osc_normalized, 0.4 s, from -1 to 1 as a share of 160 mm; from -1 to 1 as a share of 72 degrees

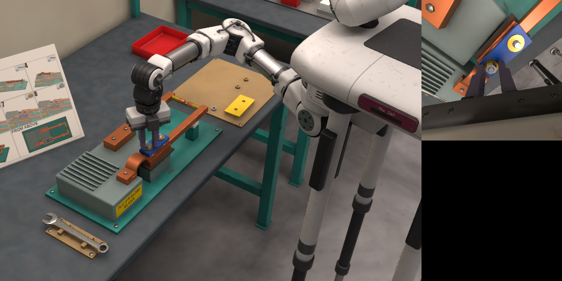R 573 324 989, 0 0 -100, -39 -92 0, 24. Base. Camera -378 1173 2044, 50 -59 -63, -73 -68 5

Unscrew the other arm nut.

[0.004, 0.001, 0.000, -0.004, 0.003, -0.696, 0.56, 0.000, 0.000, 0.000]
